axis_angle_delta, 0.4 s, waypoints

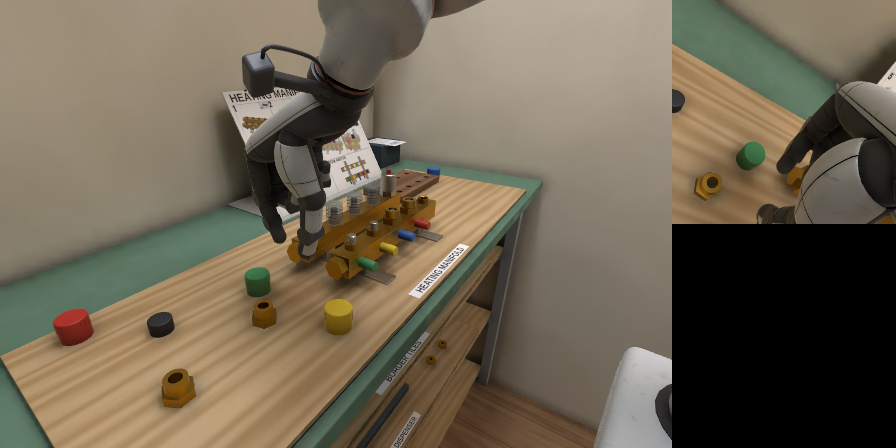R 545 227 113, -1 -3 -100, 100 -9 -1, 21, tips 21 37 177, 21 97 178, 9 62 105, -14 57 93, -30 55 84. Base. Camera 209 499 321, 63 -66 -41, -73 -68 -2

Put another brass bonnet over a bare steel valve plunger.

position: 0.1 3.7 -1.3; rotation: 0.06 -0.01 1.00 27.1; gripper: 2.1; thumb: 0.0 0.0 0.0; index: 0.0 0.0 0.0; middle: 0.0 0.0 0.0; ring: 0.1 0.0 0.0; little: 0.0 0.0 -0.1
